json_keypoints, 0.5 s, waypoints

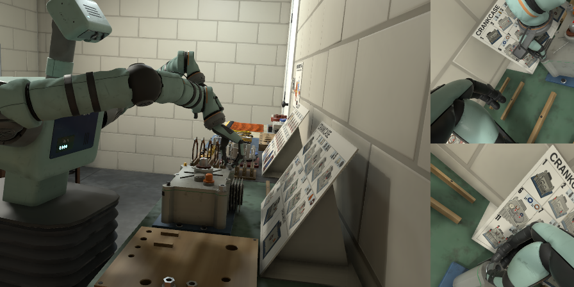R 498 196 985, 0 0 -100, 100 -10 0, 10, tips 13 26 104, 18 48 105, 3 50 105. L 365 361 1093, 0 0 -100, -98 19 -1, 66, tips 13 0 105, 20 -79 106, 5 -78 105. Camera 741 -872 1241, -26 95 -18, 96 28 6
{"right": {"points": [498.1, 196.7, 1105.5, 483.3, 197.8, 985.5, 513.3, 194.8, 985.5], "thumb": [12.7, 26.2, 103.8], "index": [17.7, 47.6, 104.6], "middle": [3.1, 50.2, 105.5]}, "left": {"points": [364.4, 361.8, 1212.6, 322.7, 369.8, 1092.3, 407.2, 353.1, 1092.8], "thumb": [12.8, 0.0, 104.7], "index": [19.9, -78.8, 105.7], "middle": [5.1, -78.5, 105.1]}}

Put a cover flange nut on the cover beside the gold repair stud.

{"right": {"points": [496.3, 194.6, 1104.3, 479.0, 188.9, 984.3, 514.0, 199.5, 984.3], "thumb": [12.9, 22.2, 103.9], "index": [17.8, 51.7, 104.8], "middle": [2.9, 52.9, 105.6]}, "left": {"points": [364.2, 361.5, 1212.7, 322.5, 369.6, 1092.4, 407.1, 352.9, 1092.9], "thumb": [13.0, 0.5, 104.8], "index": [19.9, -78.9, 105.7], "middle": [5.9, -78.6, 105.2]}}
